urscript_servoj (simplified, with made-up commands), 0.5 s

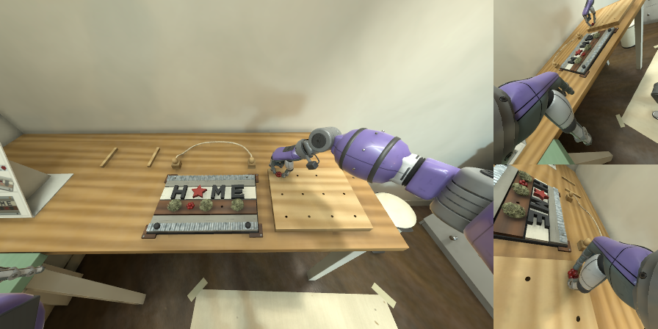R joints 88 40 -79 79 88 -46 -28, 573 -125 16, 0 0 -100, 52 85 0, 11, tips 15 29 124, 15 65 125, 7 44 68, -10 40 60. L joints -32 33 72 122 96 -83 -52, 190 458 108, 0 0 -100, -86 50 0, 66, tips 15 8 124, 15 -101 125, 6 -44 74, -10 -40 66. Torso joints 441. Base. Head 0 47. Camera 162 0 500, 69 0 -73, 0 -100 0
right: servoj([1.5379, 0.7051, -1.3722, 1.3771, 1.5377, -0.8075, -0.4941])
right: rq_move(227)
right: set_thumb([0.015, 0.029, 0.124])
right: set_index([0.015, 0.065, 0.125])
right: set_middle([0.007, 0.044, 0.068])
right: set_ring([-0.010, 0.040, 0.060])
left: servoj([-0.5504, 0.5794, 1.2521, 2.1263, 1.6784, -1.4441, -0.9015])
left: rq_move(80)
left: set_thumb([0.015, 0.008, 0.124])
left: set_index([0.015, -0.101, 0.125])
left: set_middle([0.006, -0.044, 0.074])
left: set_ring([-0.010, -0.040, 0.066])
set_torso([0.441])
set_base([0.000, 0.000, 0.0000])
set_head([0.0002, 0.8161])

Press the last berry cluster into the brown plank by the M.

right: servoj([1.6049, 0.7343, -1.3892, 1.4584, 1.5316, -0.8449, -0.4113])
right: rq_move(255)
right: set_thumb([0.016, 0.045, 0.119])
right: set_index([0.018, 0.049, 0.120])
right: set_middle([0.007, 0.044, 0.063])
right: set_ring([-0.010, 0.042, 0.056])
left: servoj([-0.5504, 0.5793, 1.2513, 2.1255, 1.6779, -1.4439, -0.9023])
left: set_index([0.015, -0.102, 0.125])
set_head([-0.0004, 0.8174])
